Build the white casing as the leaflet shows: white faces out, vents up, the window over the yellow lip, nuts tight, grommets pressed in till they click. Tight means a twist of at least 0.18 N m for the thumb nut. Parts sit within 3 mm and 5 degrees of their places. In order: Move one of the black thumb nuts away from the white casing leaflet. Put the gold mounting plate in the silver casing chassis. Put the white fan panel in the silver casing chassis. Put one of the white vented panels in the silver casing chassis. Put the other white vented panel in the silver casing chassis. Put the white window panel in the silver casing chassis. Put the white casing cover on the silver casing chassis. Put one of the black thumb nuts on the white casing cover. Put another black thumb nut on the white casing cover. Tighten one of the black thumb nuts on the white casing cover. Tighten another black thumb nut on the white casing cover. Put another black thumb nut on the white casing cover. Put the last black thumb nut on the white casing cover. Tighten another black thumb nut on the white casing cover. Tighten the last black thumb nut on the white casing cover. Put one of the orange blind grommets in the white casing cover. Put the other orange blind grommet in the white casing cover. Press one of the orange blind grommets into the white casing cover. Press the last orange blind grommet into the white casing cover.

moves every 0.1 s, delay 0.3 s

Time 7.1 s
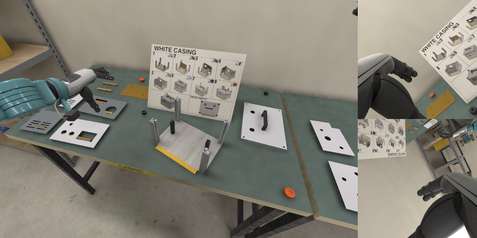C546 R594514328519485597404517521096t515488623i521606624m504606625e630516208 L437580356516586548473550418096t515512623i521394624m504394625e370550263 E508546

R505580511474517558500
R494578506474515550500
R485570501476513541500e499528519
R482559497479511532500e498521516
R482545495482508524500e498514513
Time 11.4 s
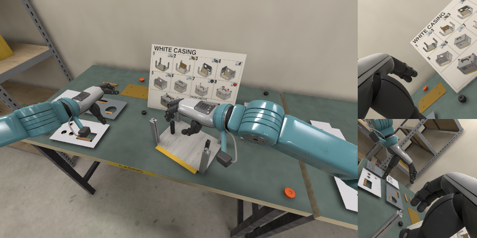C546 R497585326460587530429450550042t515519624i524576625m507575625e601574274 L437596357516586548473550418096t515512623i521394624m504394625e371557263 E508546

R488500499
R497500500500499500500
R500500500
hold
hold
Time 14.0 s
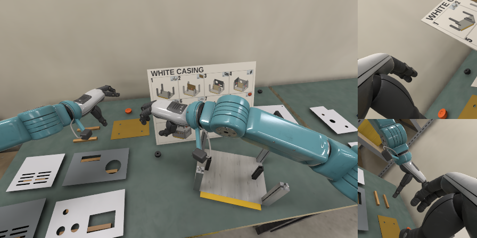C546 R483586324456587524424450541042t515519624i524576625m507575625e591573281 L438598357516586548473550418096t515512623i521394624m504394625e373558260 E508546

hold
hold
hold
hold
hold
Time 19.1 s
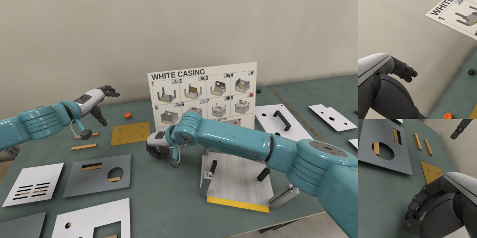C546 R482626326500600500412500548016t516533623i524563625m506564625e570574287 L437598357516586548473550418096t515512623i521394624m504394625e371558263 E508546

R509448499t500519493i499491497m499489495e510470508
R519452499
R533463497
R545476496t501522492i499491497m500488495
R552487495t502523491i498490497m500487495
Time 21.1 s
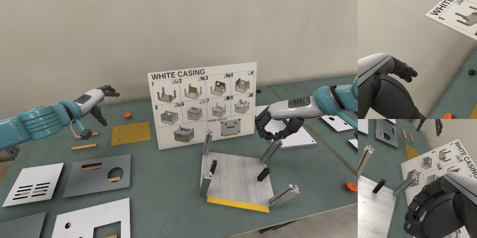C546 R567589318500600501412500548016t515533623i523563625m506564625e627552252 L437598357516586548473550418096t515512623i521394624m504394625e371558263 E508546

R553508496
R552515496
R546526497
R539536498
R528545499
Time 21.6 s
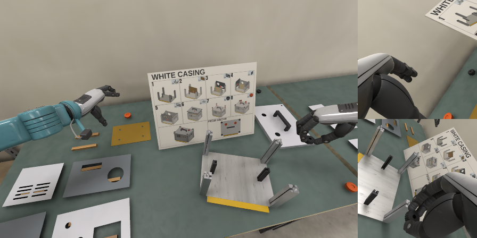C546 R596591316500600500412500548016t515533623i524563625m506564625e632549239 L437598357516586548473550418096t515512623i521394624m504394625e372558263 E508546

R518549500t501521492
R509550502
R504547502
R501537502e495512506
R500525501e497507506
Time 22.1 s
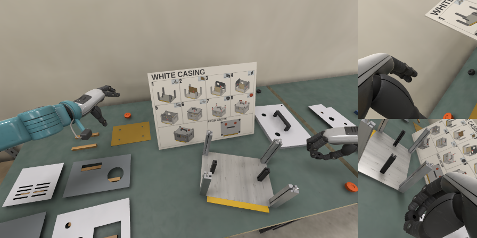C546 R612612315500600500412500548016t515533623i524563625m506564625e632553237 L437598357516586548473550418096t515512623i521394624m504394625e371558263 E508546

R499513501
hold
hold
hold
hold
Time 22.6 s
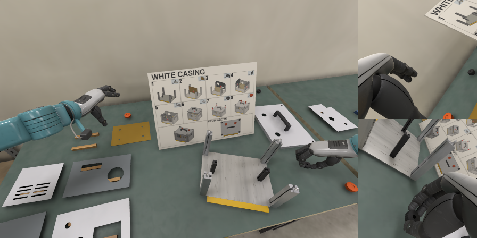C546 R612627316500600500412500548016t515533623i524563625m507564625e630559240 L437598357516586548473550418096t515512623i521394624m504394625e371558263 E508546

R502506499
R503513498
R502515498t502521492i499492498
R501513498
R501510499
R500507500
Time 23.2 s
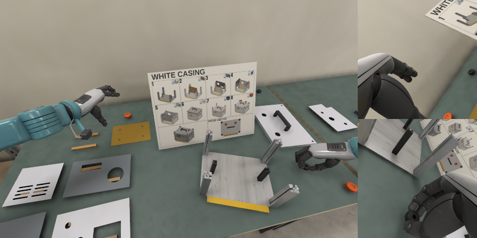C546 R613630316500600500412500548016t515533623i524563625m507564625e630560240 L437598357516586548473550418096t515512623i521394624m504394625e371558263 E508546

R500504500t501520493
Rt501519493i498493498m499489495
hold
Ri499493498
Rt501514495i499494498m500492496
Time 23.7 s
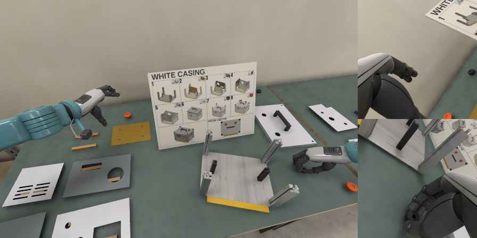C546 R613634315500600500412500548016t516533623i524563625m507564625e629562241 L437598357516586548473550418096t515512623i521394624m504394625e371558263 E508546

Rt500505499i500498500m500497499
Rt500499500i500501500m500501500
Rt500499500i500501500m500501500
Rt500499500i500502500m500502500
Rt500498500i500502500m500502500
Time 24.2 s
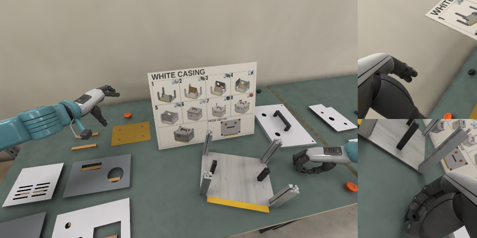C546 R613634315500600500412500548018t516532624i523564625m506565625e629562241 L437598357516586548473550418096t515512623i521394624m504394625e371558263 E508546

Rt500493500i500506500m500506500
Rt500491500i500507500m500507500
Ri500505500m500504500
hold
hold
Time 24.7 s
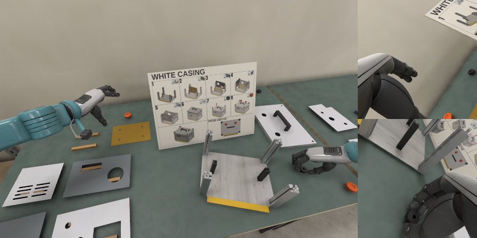C546 R613634315500600500412500548028t516527624i524569625m506570625e629562241 L437598357516586548473550418096t515512623i521394624m504394625e371558263 E508546

hold
Lt500501500i500498500
Lt500507497i500492496m500495498
Lt498514492i500483490m500489493
Lt500519488i500480487m500481487
Lt502517487i500481485m500481486
Lt500511490
Lt500505495i500495494m500494495
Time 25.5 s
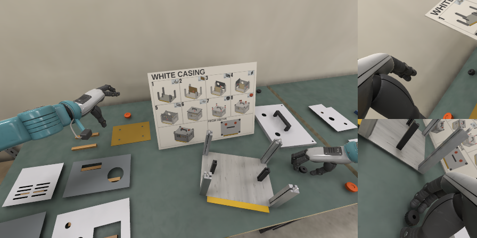C546 R613634315500600500412500548036t515521624i524572625m506573625e629562241 L437598357516586548473550418096t515519620i521389622m504389623e371558263 E508546

Lt497502498m500498498
Lt500501499
R500493500t500496500i500504500m500504500
R500481500
R500469500 L501502500499499500500
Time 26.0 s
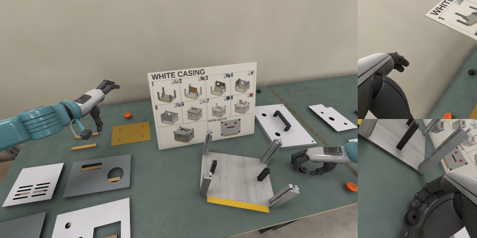C546 R613634315500600500412500548036t515521624i524572625m506573625e629562241 L437598357516586548473550418096t515536607i521370607m504370609e371558263 E508546

R500461500 L502506501496497500500
R500463500t500499501 L505513503493493500500t500495505i500506505m500506505
R500473500 L508519504490490501500t500489509i500511509m500512509
R500482500 L510523504488489501500t500488509i500512510m500512510
R500486501 L509523504487488501500t500490507i500505504m500505504
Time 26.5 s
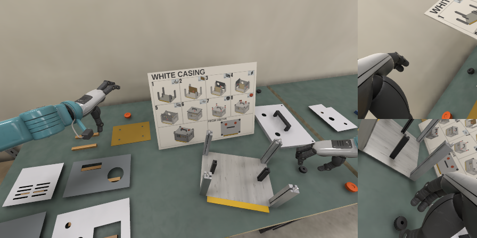C546 R613623315500600500412500548044t515518624i524576625m506577625e631558238 L438599357515587546475548416096t515536606i521370607m504370608e372559264 E508546

R500487500 L509524503487488501500i500505503m500504503
R500487500 L509523504488488501500i500507503m500503501
R500488500 L510524504488488501500t500507495i500503501
R500488500 L509524504487488501500t500502499i500500501m500501501
R500488500 L508523505488488501500t500497502i500498499m500499500
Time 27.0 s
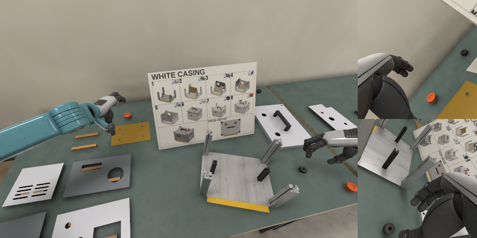C546 R613612315500600500412500548045t515517625i524576625m506577625e632554237 L442611358506596528492529405096t515523617i521382617m504381618e381571273 E508546

R500489500 L507522505489489501500t500483506i500509503m500505501
R500491500 L505519504490491501500t500500499i500501500m500501500
R500493500 L503514504493494501500t500499500i500500501m500501500
R500496500 L501508503496496501500t500490503i500504502m500503501
Lt501478506i500513504m500507502
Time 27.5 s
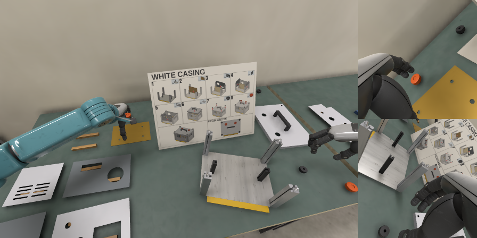C546 R613606315500600500412500548045t515517625i524576625m506577625e632552236 L446624360501600507513507401096t515519619i521387619m504384619e394580282 E508546

Lt500505498i500496498m500498500
L500500500
hold
L500505500i500497499
L500513500
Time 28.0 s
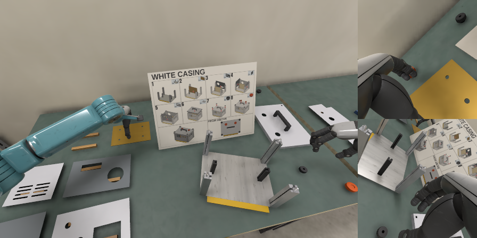C546 R613604315500600500412500548045t515517625i524576625m506577625e632552236 L447628360500600500520500402096t515506623i521395622m504390621e399581285 E508546

L500517500
L500517500e501502499
L500514500e501501499
L499509501
L500507500
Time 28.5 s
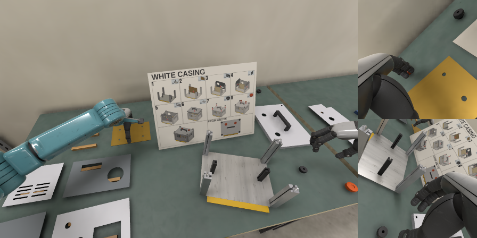C546 R613604315500600500412500548045t515517625i524576625m506577625e632552236 L447632360500600500520500402096t515521618i521385619m504384620e399583284 E508546

L500506500
L500504500
hold
hold
Lt500498501i500504502m500502502
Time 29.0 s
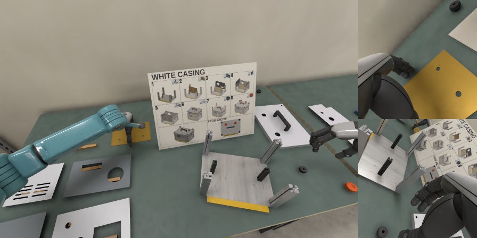C546 R613604315500600500412500548045t515517625i524576625m506577625e632552236 L447637361500600500520500402096t515521618i521385619m504385620e400584284 E508546

L500503500t500492505i500506504m500507505
Lt500490505m500510505
Lt500494503i500506503m500506503
Lt500494502i500506502m500507503
Li500504502m501507503
